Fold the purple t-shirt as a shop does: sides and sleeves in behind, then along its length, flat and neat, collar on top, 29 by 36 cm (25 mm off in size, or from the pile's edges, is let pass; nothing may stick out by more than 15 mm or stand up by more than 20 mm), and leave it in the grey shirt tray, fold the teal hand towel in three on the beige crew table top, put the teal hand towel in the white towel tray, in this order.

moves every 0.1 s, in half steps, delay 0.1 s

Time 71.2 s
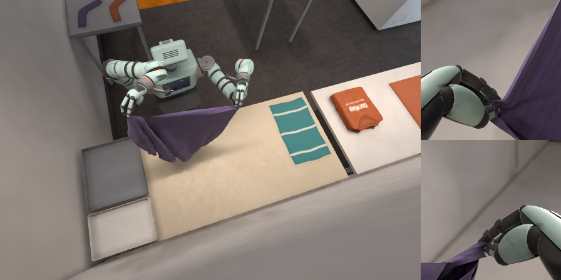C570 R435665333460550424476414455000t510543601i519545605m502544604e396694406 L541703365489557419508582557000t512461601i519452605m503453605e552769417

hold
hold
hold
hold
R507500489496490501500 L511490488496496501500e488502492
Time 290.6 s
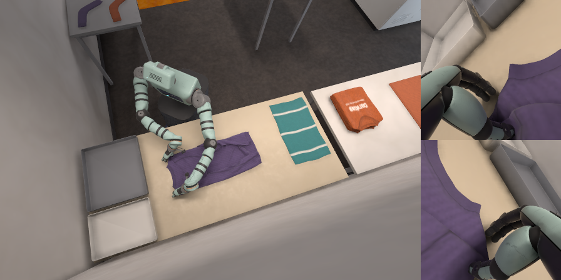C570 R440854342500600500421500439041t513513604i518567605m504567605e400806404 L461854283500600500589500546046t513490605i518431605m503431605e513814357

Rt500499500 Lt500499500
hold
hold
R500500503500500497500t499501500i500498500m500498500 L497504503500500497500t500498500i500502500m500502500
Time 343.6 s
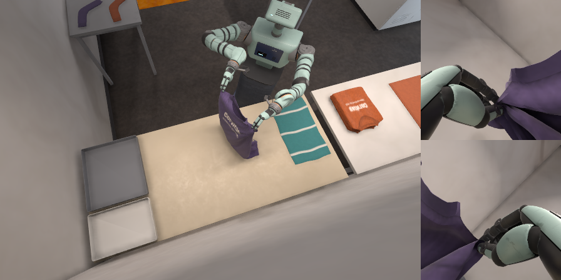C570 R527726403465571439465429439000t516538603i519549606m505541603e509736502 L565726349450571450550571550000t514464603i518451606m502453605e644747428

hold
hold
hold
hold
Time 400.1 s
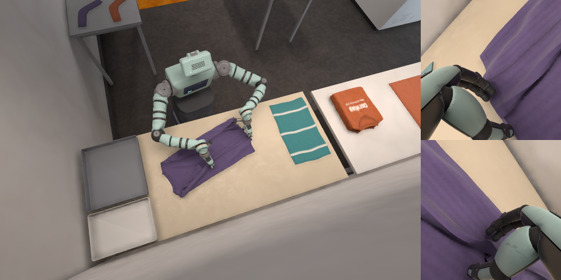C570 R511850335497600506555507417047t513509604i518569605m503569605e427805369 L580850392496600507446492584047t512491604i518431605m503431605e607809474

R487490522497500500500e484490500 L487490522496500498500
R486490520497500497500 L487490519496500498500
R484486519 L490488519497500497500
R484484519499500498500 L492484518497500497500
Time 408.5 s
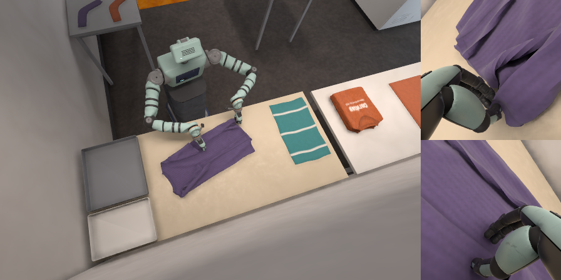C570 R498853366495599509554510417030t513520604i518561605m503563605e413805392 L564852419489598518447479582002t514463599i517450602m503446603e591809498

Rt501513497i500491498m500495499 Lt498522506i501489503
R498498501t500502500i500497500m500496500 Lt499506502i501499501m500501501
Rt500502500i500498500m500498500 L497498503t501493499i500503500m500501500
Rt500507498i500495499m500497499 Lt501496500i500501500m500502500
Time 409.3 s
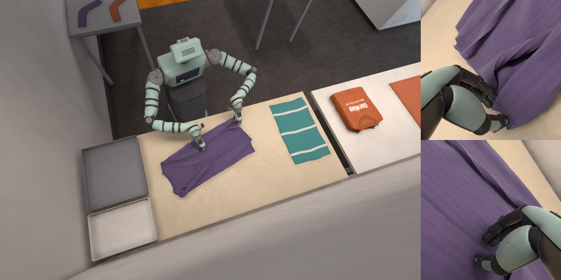C570 R498853366495599509554510417020t513524604i518556605m503559605e413805392 L563852419489598518447479582016t513474604i518445605m503445605e591809498

Rt500502500i500499500m500499500 Lt503471487i499518493m500510496
Ri500499500m500498500 Lt503477489i499515494
R497498503t499499500m500500501 Lt501485493
Rt500509497i500495498m500497499 Lt501487494i500510496m501504499
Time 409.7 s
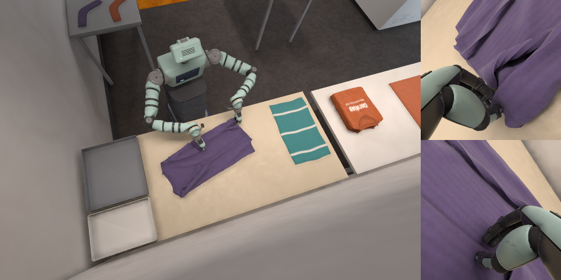C570 R498853366495599509554510417015t513527604i518554605m503557605e413805392 L563853419489598518447479582000t514462601i517451603m503451603e591809498

Rt500499500i500501500m500499500 Lt501489496i500509497
Rt501505499i500497500m500497499 Lt501487494i500511496m501505499
Rt500496502i500502502m500499501 Lt501485493i500513495m500506498
Ri500498501m500496500 L497496503t501486494
Rt500507498i500495498m500496499 Lt501488495i499511496m500505499
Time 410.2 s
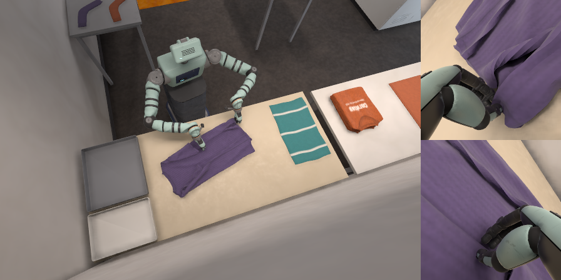C570 R498853366495599509554510417011t513529604i518552606m503554605e413805392 L563852419489598518447479582000t515462601i518451604m504452603e591809498

Rt500499500i500498500m500498500 Lt500490496i499510497m500504499
Rt500504499i500496499m500499500 Lt500488494i499512496m500505498
Rt501513495i499491497m500496498 Lt502481490i500516493m500507497
R498498501t500499501i500499500m500497500 Lt502482491
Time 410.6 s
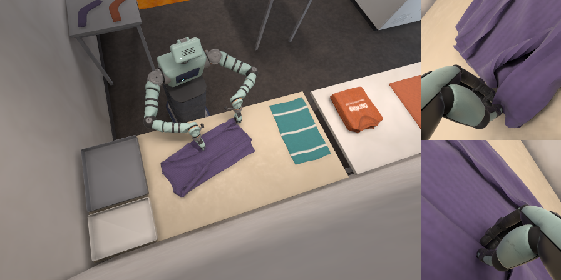C570 R498853366495599509554510417001t513535602i518546604m503550604e413805392 L563852419489598518447479582000t515463602i518451604m503452604e591809498

Rt501506498i500496499m500497499
Rt502516492i499488495m500494498 Lt500483492i497514494
Rt503523487i499484492m501492496 Lt500485493i497513495
Rt504521488i499484492m501493497 Lt500482491i498515494m501507497
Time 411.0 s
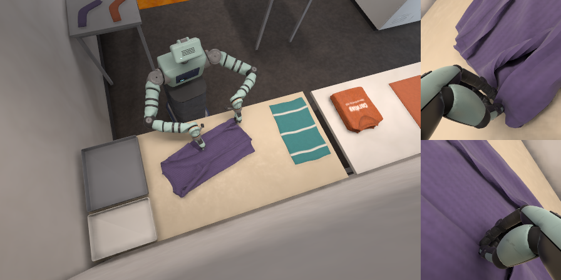C570 R498853366495599509554510417000t511541600i516545604m504545602e413805392 L563852419489598518447479582000t515462602i517451605m503454604e591809498

Rt505520488i500482491m500494498 Lt502476486i499521490m501508496
Rt505520488i499482490m500494497 Lt502475485i498522489m501507497
Rt505521488m500493497
Rt502494504i500501502m500499502 Lm500503499
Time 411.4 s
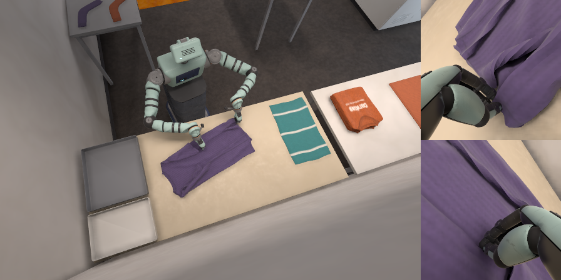C570 R498853366495599509554510417000t511543600i518542603m503544603e413805392 L563852419489598518447479582000t514459601i518450605m504460601e591809498

Rt502494505 Li499524488
Rt502496504i500499502m500498502 Lt503476485
R500494503t501501501i500495499m500496500 L500494500m500503499
R500492500t501504500i500494498m500495500 L500492500
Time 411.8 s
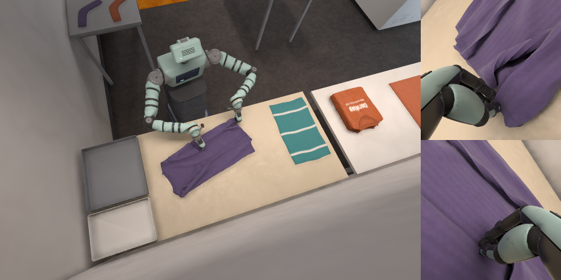C570 R498853366495599509554510417000t512537605i518544606m503543606e413805392 L563852419489598518447479582000t513459601i517450605m504461601e591808498

R500492500t501507498i499494498m500498499 L500492500i499525488
Rt503520491i498486494m501494496
Rt505533482i496477488m501488493
Rt506535479i497474485m501486492
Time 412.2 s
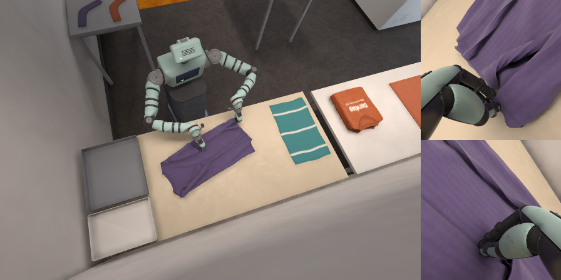C570 R498852366495599509554510417000t511540604i516544606m503542605e413805392 L564852419489598518447479582000t514458601i518450606m504462601e591808497

Rm501486492
Ri497478487
Ri497480488
Rt507531481
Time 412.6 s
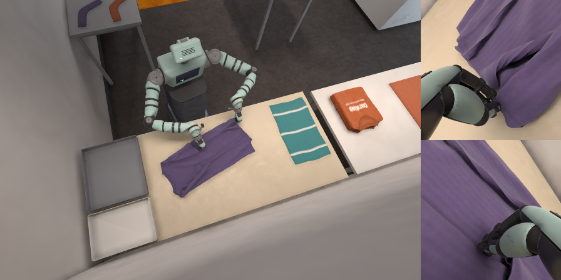C570 R498852366495599509554510417000t511543603i518539604m503542606e413805392 L564852419489598518447479582000t514458601i518450606m504462601e591808497

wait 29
Ri497479487
hold
hold
hold
hold
hold
hold
hold
hold
hold
hold
R500488503t506529483i497481489m502488493 L500490500497500497500
R501480504t504517491i498489494m501492495 L502482499495500497500
R504478505t503496500i500506501m500503499 L503480497495500497500
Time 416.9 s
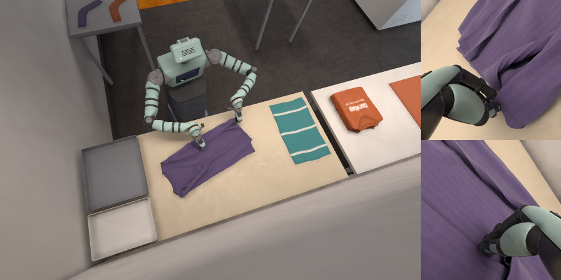C570 R498851366495599509554510417000t511543603i518539604m502541605e413804392 L564850418490598516446481582000t514458601i518450606m504462601e591808498

R505478506t502493501i500504501m501501500 L503480497495500497500
R505482506t502488501i500508501m501505500 L503480497495500497500
R504486505t502492502i500503501m501501500 L505480496493500495500
R504488505t502487502i500508501m500507500 L505480496493500495500
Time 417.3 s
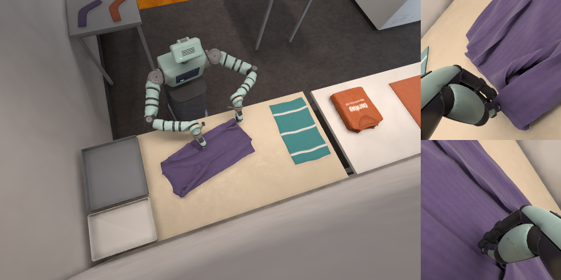C570 R500847367495599509554510417000t511536603i518545605m503545605e414802392 L565846417493599511446487583000t514458601i518450606m504462601e591806498

R505490506t501494501i500503500m501503500 L503482497495500497500
R504492507t501492500i499507500m500507500 L503482497495500497500
R504492507t500498500i500502500m500501500 L503482497493500495500
R505492506t500494500i500506500m500506500 L503482497493500495500
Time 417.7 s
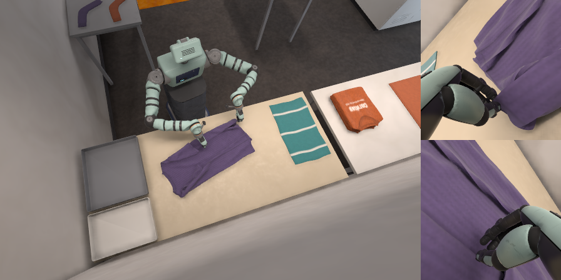C570 R501846368495599509554510417010t513528604i518551606m503551605e416802392 L566843416496600506445493584000t514458601i518450606m504462601e591805499

R507492505t500498500i500502500m500502500 L503482497495500497500
R508494506t500493500i500507500m500507500 L505482496495500497500
R507494508t500498500i500502500m500502500 L506482498495500497500
R507494508t500493500i500506500m500506500 L506482498495500497500
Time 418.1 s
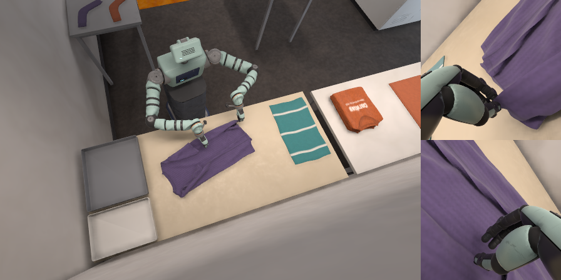C570 R503845369495599509554510417021t512523604i518556606m503556605e417801392 L568839415499600502445497584000t514458601i518450606m504462601e592804499

R507496508t500490500i500510500m500510500 L503484497495500497500
Rt500488500i500512500m500512500 L502490499496500498500
hold
hold
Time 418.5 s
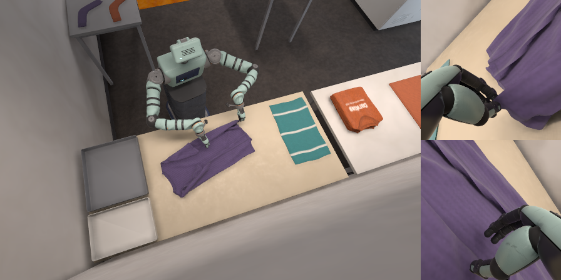C570 R504845369495599509554510417044t512511604i518568606m503568605e418801392 L569838414500600500445500584000t514458601i518450606m504462601e592804499

hold
hold
R494502505501500502500t500498500i500502500m500501500
R490508506503500503500m500502500
R490510503504500502500t500495500i500504500m500504500
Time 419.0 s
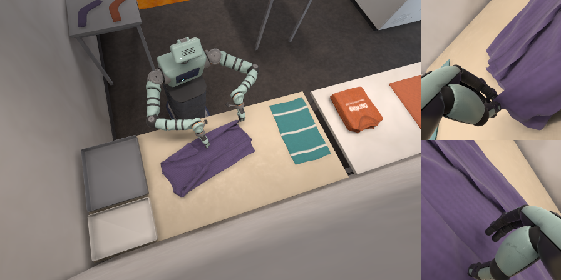C570 R503846370494599509554511417047t512510604i518569606m503569605e418801392 L569838414500600500445500584000t514458601i518450606m504462601e592804500

R491510502504500502500
R494512502
R495514504
R496516501
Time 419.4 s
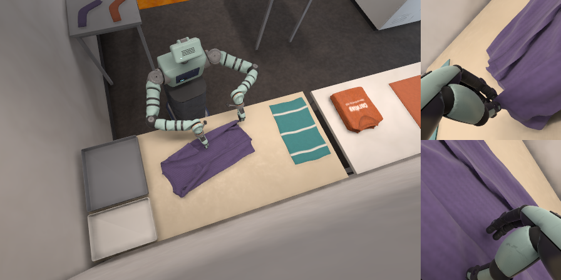C570 R502850370492599511554514417054t512506604i518572606m503573605e417803392 L569838414500600500445500584000t514458601i518450606m504462601e592804500

R496516501
R497512503
R498506501
R498502501
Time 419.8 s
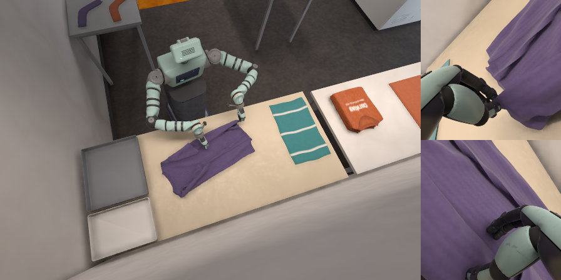C570 R501853370493599511554514417054t512506604i518573606m503573605e417805392 L569838414500600500445500584000t514458601i518450606m504462601e592804500

hold
hold
Rt500503500i500498500m500498500
Rt501507500i500497500
Rt501519498i499489499m500494499
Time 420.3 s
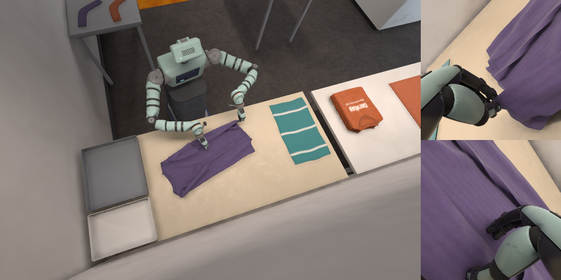C570 R501853370493599511554514417051t512508604i518571606m503571605e417805392 L569838414500600500445500584000t514458601i518450606m504462601e592804500

Rt502529494i499482497m501490498
Rt502525494i499483497m501489498
Rt499489502i500506501m500501501
R498498501t499480504
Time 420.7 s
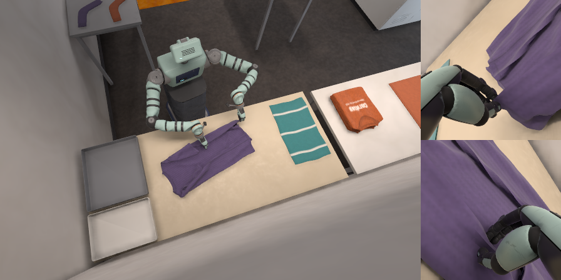C570 R501853370493599511554514417016t514531601i517556604m504562604e417805392 L569838414500600500445500584000t514458601i518450606m504462601e592804500

hold
hold
hold
hold
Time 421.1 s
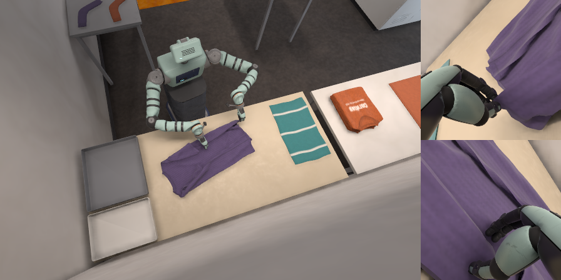C570 R501853370493599511554514417043t513512605i517567606m503567605e417805392 L569838414500600500445500584000t514458601i518450606m504462601e592804500

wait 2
Rt500504500i500496500m500497500
R498498501t500508499
Rt501522496i500487498m500493499
R498500501t503533489i500479494m500489497
Rt503532486i500478492m500487496
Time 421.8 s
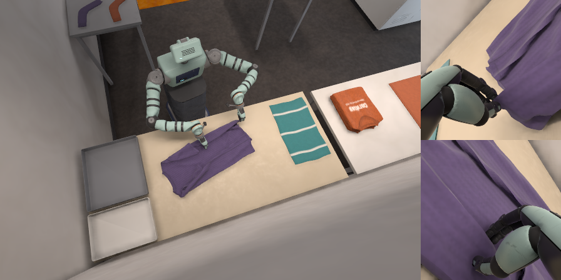C570 R501854370493599511554514417004t514537599i517550602m503557603e417805392 L569838414500600500445500584000t514458601i518450606m504462601e592804500

Rt503522490i500484494m500488497
Rt502514494i499488496
R500498500
Ri499486495m501495499
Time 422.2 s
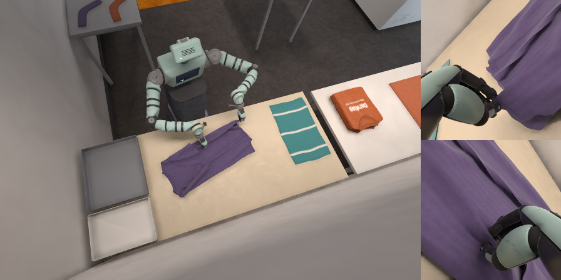C570 R501854370493599511554514417000t514539599i517551603m503551602e417806392 L569838414500600500445500584000t514458601i518450606m504462601e592804500

Rt502513494i500486495m501494499
Rt502515492i500484494m500493498
Rt502518491i500482493m500492498
R498498501t502519489i500481492m500492497
Rt502521488i499480491m500492497
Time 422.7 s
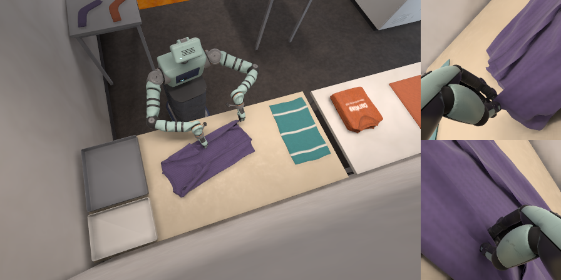C570 R501854370493599511554514417000t515539600i519550604m504549604e417806392 L569838414500600500445500584000t514458601i518450606m504462601e592804500

Rt502522487m500491496
Ri499479490
hold
R498498501
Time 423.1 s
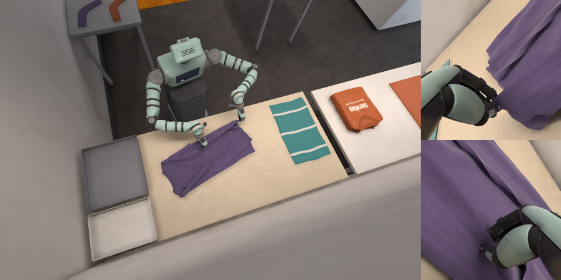C570 R501854370493599511554514417000t516539600i520550605m503548604e417806392 L569838414500600500445500584000t514458601i518450606m504462601e592804500

Ri497479490
Rt502523487
Rm501491496
Ri498478490
R498496501
R498492501t502523486i498477489m501490496
R500488500
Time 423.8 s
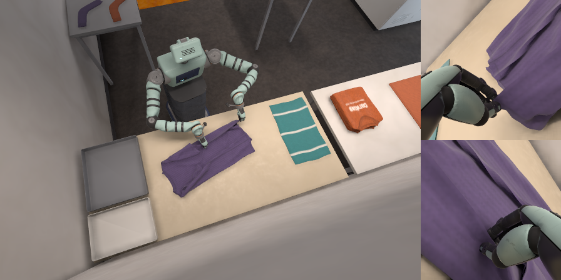C570 R501854370493599511554514417000t514539601i517550605m502548604e417806392 L569838414500600500445500584000t514458601i518450606m504462601e592804500

R500484500t503524486i499477489
R502480499
R500476497
R500474497i498476488m502490495
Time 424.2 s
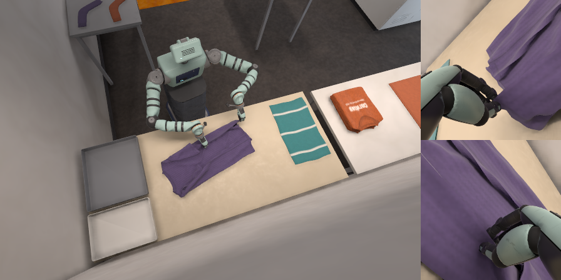C570 R502850369493599511554514417000t515539601i518551605m502547604e418804392 L569838414500600500445500584000t514458601i518450606m504462601e592804500

R500474497t503525485
R500482500
hold
R498496501
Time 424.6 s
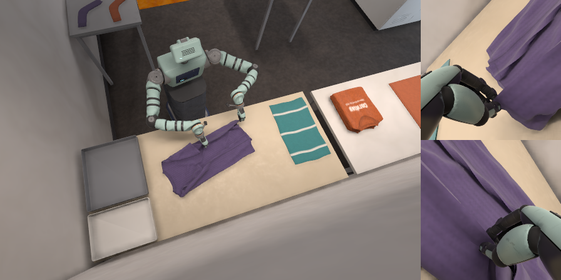C570 R502847368493599511554514417000t515540602i518551605m503548605e418802392 L569838414500600500445500584000t514458601i518450606m504462601e592804500

hold
hold
R500492500495500497500 L499500498496500498500
R502490496490500495500 L500502494493500495500
R500492494489500493500 L500504494492500494500
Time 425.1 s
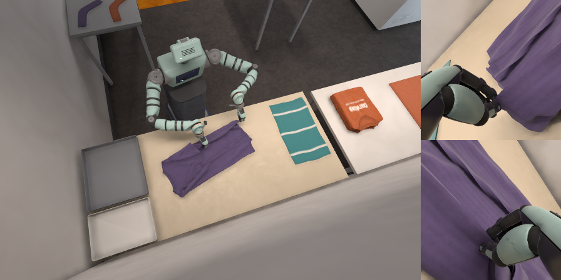C570 R503846368494600508554510417000t515540602i518551605m503548605e417802392 L569839413501600498445503584000t514458601i518450606m504462601e592805500

R500492494488500492500 L500506494492500494500
R500494494488500492500 L500506494493500495500
R500496497488500492500 L500506494492500497500
R500496497489500493500 L500506494490500495500
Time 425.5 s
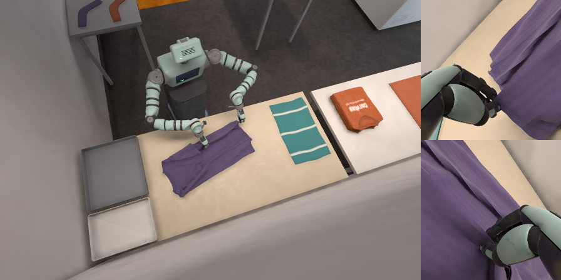C570 R503846366501600498555498416000t515540602i518551605m503548605e415803392 L570841411506599491446511583000t514458601i518450606m504462601e592807500

R500496497489500493500 L502506496492500494500
R500498500491500492500 L502508496492500494500m500503498
R500500500492500494500 L500508494490500495500
R500500500492500494500 L500508494490500495500
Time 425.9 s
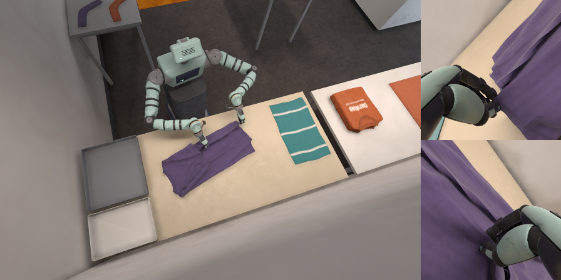C570 R504846365506599491554489417000t515540602i518551605m503548605e413805392 L570843409510598484446518582000t514458601i518450606m504462601e591810501

R500502500490500495500 L500508497490500495500
R499504498490500495500 L500508497491500492500
R498506501492500494500 L500510494491500492500
R498508501492500494500 L500512494490500495500
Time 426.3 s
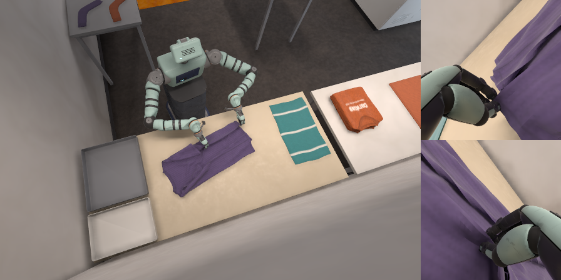C570 R504847364510598484554481418000t515540602i518551606m503548605e412808393 L571846408515596478447527581000t513458601i518450606m504462601e591813501

R498510501490500495500 L502512496490500495500
R498512501490500495500 L502512496490500495500
R500510503493500495500 L502510496492500494500
R500506503495500497500 L499506498493500495500
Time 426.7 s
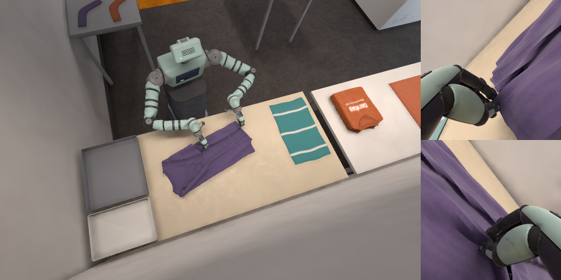C570 R504850364514597479553475419000t515540602i518551606m503548605e411811393 L572849407518594472448533579000t513458601i518450606m504462601e590817502

L498500501
R498496501500500500500 L498496501500500500500
L498496501
hold
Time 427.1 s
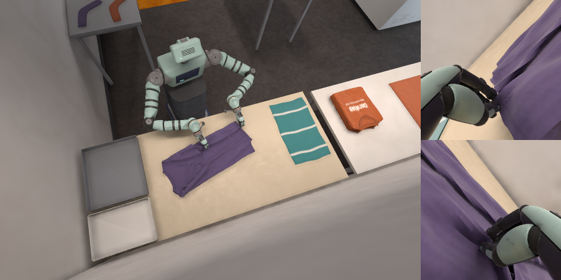C570 R504850364514597478553474419000t515540602i518551606m503548605e411812394 L572849406519594471449534579000t513458601i518450606m504462601e590817503

hold
R498498501503500500500t502524485 L500496500504500502500t504477486m500502499
R500496500504500502500t501517491i498481492m501493496 L499498498507500505500t503485492i498519492m500499501
R500496497505500503500t499500499i499493497m500500499 L500498497507500505500t500502500i499507497m500491503
R502496496505500503500t498490503i501499500m500503501 L502496496507500505500t499511503i499502499m500490504
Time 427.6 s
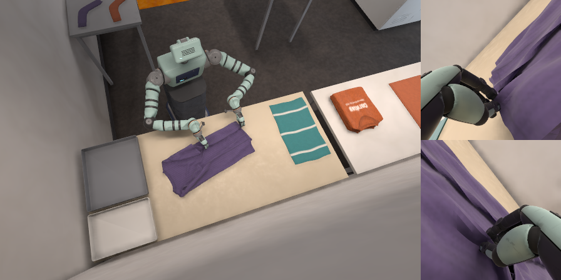C570 R505850364513597481553477418000t514539602i514551605m504548604e411811393 L572850406516596475448530580000t514458601i519450606m504460602e590817501

R503496497505500503500t499482503i503505500m500509501 L502496496507500505500t499519503i498495499m500488503
R503496497505500503500t498486503i502503500m500505501 L502496496507500505500t499517504i499499500m499489504
R502496496505500503500t499488501i501507500m500507500 L502498496507500505500t501519502i499495499m499485502
R503496495505500503500t500498500i501502500m500501500 L503496495508500503500t500506501i500498500m500492501
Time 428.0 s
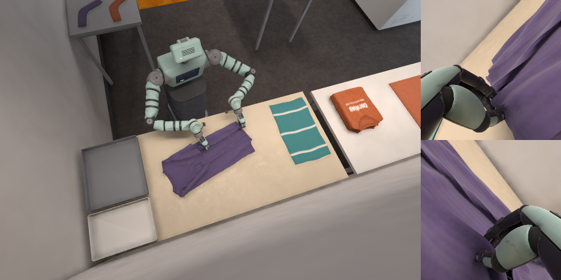C570 R505850363510598485554482418017t513524605i518553605m503554606e413810393 L573850405513597480447524581014t512474604i518447605m503449605e590815499

R503496495505500503500t500495500i500506500m500505500 L505496493508500503500t500506500i500493500m500493500
R503498495505500503500t500499500i500502500m500501500 L502496493507500505500t500499500i500497501m500499500
R503498495505500503500t500494500i500507500m500507500 L502496493507500505500t500505500i500492500m500495500
R505496493504500505500t500499500i500501500m500502500 L503496492507500505500t500501500i500498500m500499500
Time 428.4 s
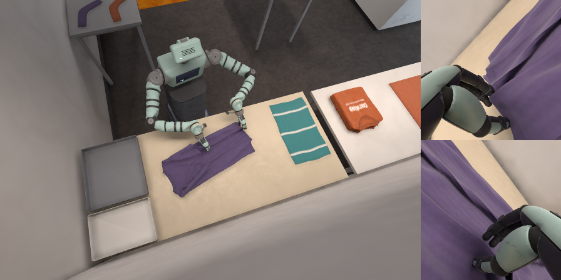C570 R506851361507599490554488417027t512519605i518559605m503559605e416809393 L574850403509599486446516583028t512481605i518441606m503440606e589814497

R505496493504500505500t500494500i500506500m500506500 L503496492507500505500t500506500i500494500m500494500
R503496492504500502500t500491500i500509500m500509500 L505496493507500505500t500509500i500492500m500492500
R505496490504500502500 L503496492505500503500
R507494489 L505494490505500503500
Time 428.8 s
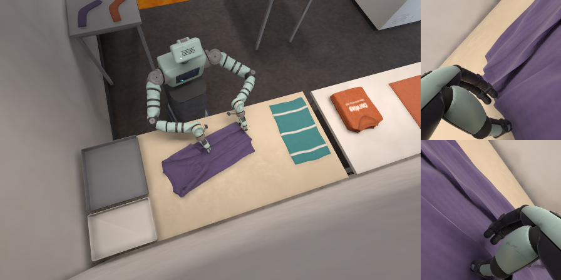C570 R508851359505600493554491417041t512513605i518567605m503567606e419808393 L575850401506599491446511583042t512488605i518433606m503433606e588813494

R507492489501500502500 L508494488
R508492488503500500500 L507492486503500503500
R507492489503500500500 L507490489504500502500
R505490490501500502500 L508490491504500502500
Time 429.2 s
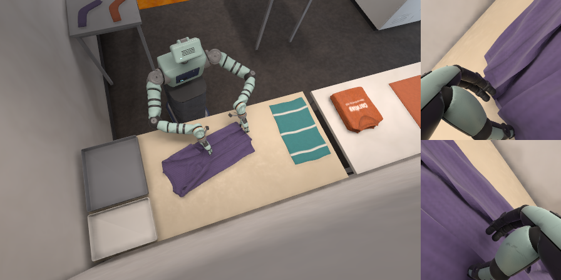C570 R510850356504600495554494416048t512509605i518570605m503570606e422807393 L577849398503600495445506584048t512491605i518431605m503431606e587812491

R503488492501500502500 L506488492
R500484494501502502500 L505484496501502502500
R498476494503502503500 L506478498
R498472494504502502500 L506472498503502500500
